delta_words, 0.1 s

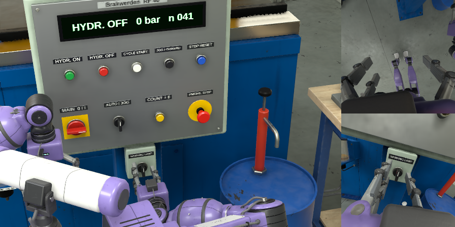R -106 1114 1491, -23 0 97, 97 -3 23, 46. L -353 985 1266, 0 100 0, 98 0 22, 128. Camera 2033, -1 51 86, 100 2 0

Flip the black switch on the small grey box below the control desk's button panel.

R right 10 near 44 tipaway 0 L right 0 tipaway 0
